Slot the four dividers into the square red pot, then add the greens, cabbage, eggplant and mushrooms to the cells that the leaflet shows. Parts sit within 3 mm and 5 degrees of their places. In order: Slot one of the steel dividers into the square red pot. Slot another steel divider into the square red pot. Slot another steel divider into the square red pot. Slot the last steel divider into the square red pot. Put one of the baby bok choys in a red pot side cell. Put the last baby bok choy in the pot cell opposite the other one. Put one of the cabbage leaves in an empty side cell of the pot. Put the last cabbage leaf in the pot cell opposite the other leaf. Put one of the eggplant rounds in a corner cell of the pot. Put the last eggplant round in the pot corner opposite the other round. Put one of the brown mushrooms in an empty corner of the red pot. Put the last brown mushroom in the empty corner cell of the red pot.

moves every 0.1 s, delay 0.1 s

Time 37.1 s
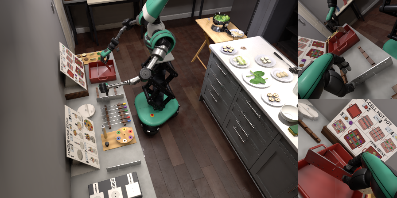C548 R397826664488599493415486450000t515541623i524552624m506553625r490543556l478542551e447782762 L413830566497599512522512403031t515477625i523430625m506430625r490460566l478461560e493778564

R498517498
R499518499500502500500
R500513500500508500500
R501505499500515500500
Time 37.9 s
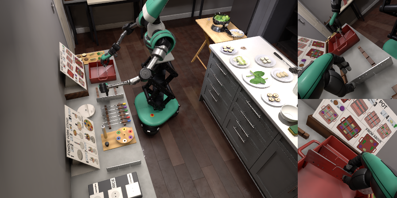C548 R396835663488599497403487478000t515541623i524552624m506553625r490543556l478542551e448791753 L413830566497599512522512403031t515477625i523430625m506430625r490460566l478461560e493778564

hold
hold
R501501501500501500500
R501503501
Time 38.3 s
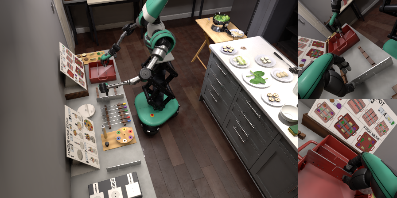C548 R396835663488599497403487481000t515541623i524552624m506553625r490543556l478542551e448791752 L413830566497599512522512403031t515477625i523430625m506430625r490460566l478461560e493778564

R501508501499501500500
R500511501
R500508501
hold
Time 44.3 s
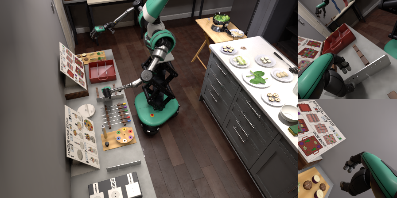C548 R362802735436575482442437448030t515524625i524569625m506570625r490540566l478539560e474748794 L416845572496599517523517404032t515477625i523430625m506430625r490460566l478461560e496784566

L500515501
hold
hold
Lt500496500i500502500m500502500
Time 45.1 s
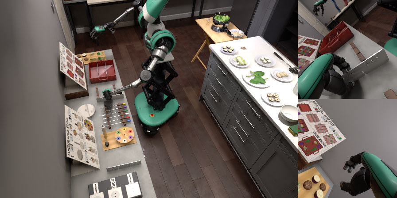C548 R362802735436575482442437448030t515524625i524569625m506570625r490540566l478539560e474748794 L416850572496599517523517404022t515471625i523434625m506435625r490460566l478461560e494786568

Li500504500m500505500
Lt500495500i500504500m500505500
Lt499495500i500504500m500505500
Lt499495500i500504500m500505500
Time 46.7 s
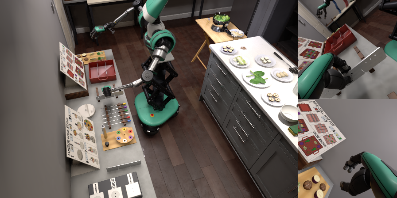C548 R362802735436575482442438448030t515524625i524569625m506570625r490540566l478539560e474748794 L416839571496599516523517404000t515458624i524446625m507447625r490460562l479461556e497784564

L495465514499495499500r500500497l500500498
L492474523499496500500
L487485533499496500500r500499497l500499498e499499500
L484493541500496499500e493502504
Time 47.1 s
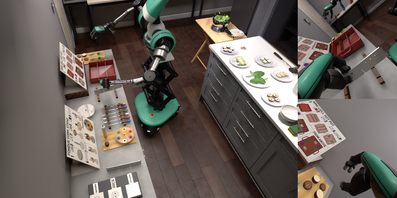C548 R362802735436575482442437448030t515524625i524569625m506570625r490540566l478539560e474748794 L414825578495599514530515406000t515458624i523446625m508447625r491460559l479461554e501782561

L483497546500497500500
L484499548499497500500r499499499l500499499
L484499549499497500500
L484499549500497500500
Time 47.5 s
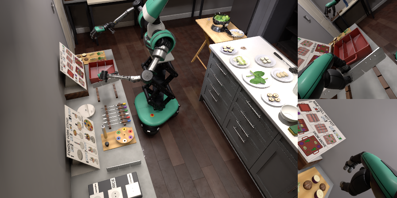C548 R362802735436575482442438448030t515524625i524569625m506570625r490540566l478539560e474749794 L406824599496599512535513407000t515458624i523446625m508447625r490459557l479459552e497784564

L484499548500497500500r500499499l500499499
L483499548499497501500
L482499548499497501500
L483499549499497500500e479500520
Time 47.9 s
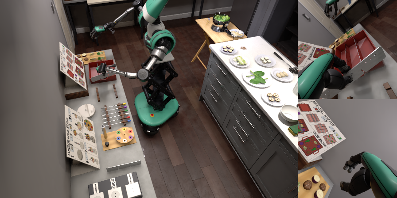C548 R362802735436575482442438448030t515524625i524569625m506570625r490540566l478539560e474749794 L399824620495599511539512409000t515458624i523446625m508447625r490458556l478458551e490786572

L483499549499497500500e478499522
L483498548499496500500e479499524
L485499543500496500500e482499523
L488499536500497501500
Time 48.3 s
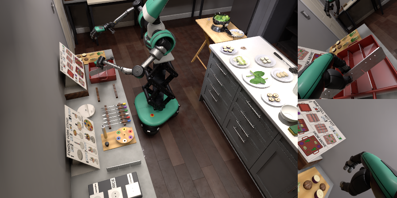C548 R362802735436575482442438448030t515524625i524569625m506570625r490540566l478539560e474749794 L392824641496599509544510411000t515458624i523446625m508447625r490458556l478458551e480786582

L491499525
L494499516
L497499507
L500499502500500500500
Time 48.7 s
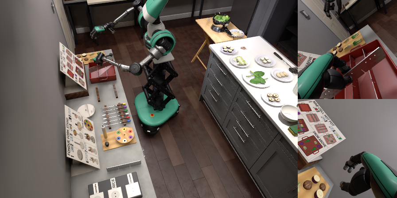C548 R362802735436575482442438448030t515524625i524569625m506570625r490540566l478539560e474749794 L388824651495599509545510411000t515458624i523446625m508447625r490458556l478458551e475786589

hold
hold
L501504500499502502500
L502510500498504503500
L502513500
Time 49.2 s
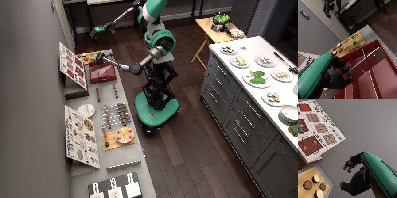C548 R362802735436575482442438448030t515524625i524569625m506570625r490540566l478539560e474749794 L388825651494599509544510411000t515458624i523446625m508447625r490458556l478458551e475786590

L501514500
L500514500
L500513501500501501500
L500508501500508501500
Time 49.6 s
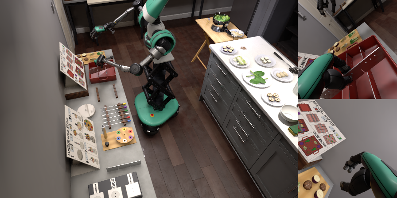C548 R362802735436575482442438448030t515524625i524569625m506570625r490540566l478539560e474749794 L388832651493599508542510410000t515458624i523446625m508447625r490458556l478458551e476788591

L500503501500515500500
L500499500499519500500
L500499501500518500500i499509496m497512493r500499500
L500499501500511500500
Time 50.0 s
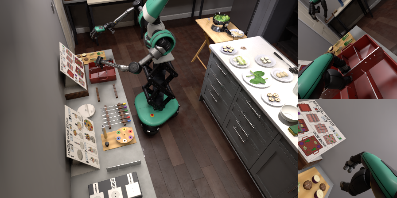C548 R362802735436575482442438448030t515524625i524569625m506570625r490540566l478539560e474749794 L388834651494599508524510403000t515458624i523446625m508447625r490458556l478458551e472786595

hold
Lm502510495
hold
L500499499
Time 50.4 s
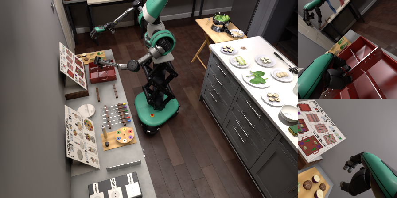C548 R362802735436575482442438448030t515524625i524569625m506570625r490540566l478539560e474749794 L388834652495599509514510401000t515458624i524446625m503448625r490457556l478458551e470784598

L501499497499502498500
L501498495498504497500t500480491m499511494
L501497496
hold
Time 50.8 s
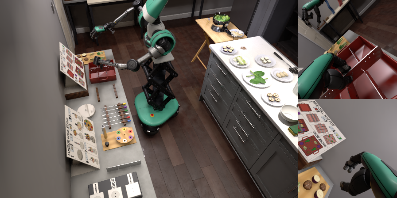C548 R362802735436575482442438448030t515524625i524569625m506570625r490540566l478539560e474749794 L388834650497600508512508401000t517458624i524445625m507448625r490457556l478458551e469783599

hold
hold
L500501501499503500500
L499503502498504499500
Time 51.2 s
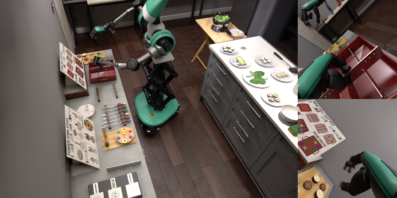C548 R362802735436575482442438448030t515524625i524569625m506570625r490540566l478539560e474749794 L389834650498600507511508401000t516458624i524446625m509448625r490457556l478458551e469782599

L499507502498503499500
L500510501
L501506500
L501501500
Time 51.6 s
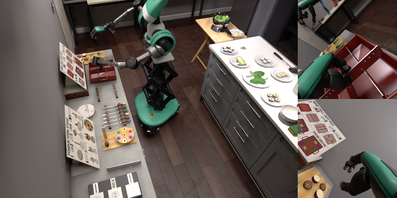C548 R362802735436575482442438448030t515524625i524569625m506570625r490540566l478539560e474749794 L388837650499600505507505400000t517459624i524446625m509448625r490457556l478458551e467781603

hold
hold
L500504501499500501500
L500509501498499501500
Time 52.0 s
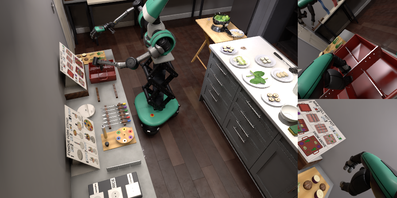C548 R362802735436575482442438448030t515524625i524569625m506570625r490540566l478539560e474749794 L388837650499600505507505400000t516459624i524446625m509448625r490457556l478458551e467781603

L500510501
L500509500
L500509499
L500508499
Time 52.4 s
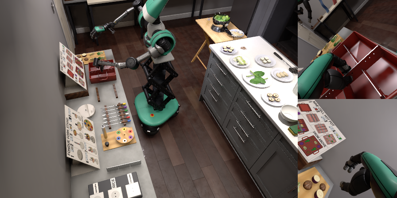C548 R362802735436575482442438448030t515524625i524569625m506570625r490540566l478539560e474749794 L388842651498600503508503400000t516459624i524446625m509448625r490457556l478458551e467782604

L500505500
hold
hold
hold
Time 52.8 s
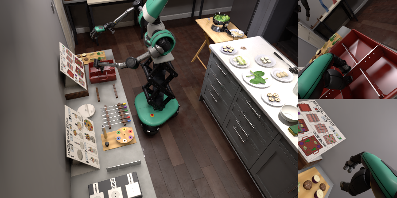C548 R362802735436575482442438448030t515524625i524569625m506570625r490540566l478539560e474749794 L388845651498600503508504400000t516459624i524446625m509448625r490457556l478458551e467783606

L501508500
L501516500
L500513500
Lt499484494i498507498m497508496
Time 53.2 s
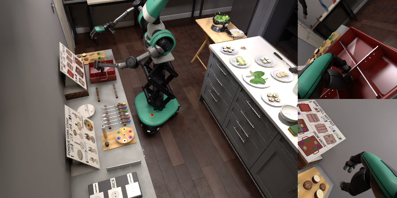C548 R362802735436575482442438448030t515524625i524569625m506570625r490540566l478539560e474749794 L388849651498600504508504400000t516459624i524446625m509448625r490457556l478458551e467783607

Lt500494498i499502499m499503499
Lt500501500i500499500m501500500
Lt500501500i500499500m501499500
Lt500501500i500498500m501498500
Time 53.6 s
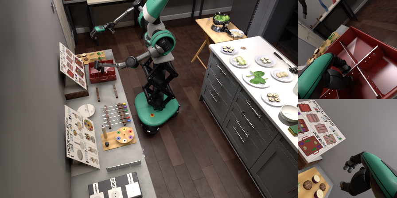C548 R362802735436575482442437448030t515524625i524569625m506570625r490540566l478539560e474749794 L388849651498600504508504400000t517461625i524445625m509447625r490457556l478458551e467783608

Lt500502500i500497500m500497500
Lt500506500i500494500m500492500r500501501l500501501
L501500500t499510499i500490500m500489499r500500503l500500503
Li500493500m499491500r500501504l501502505
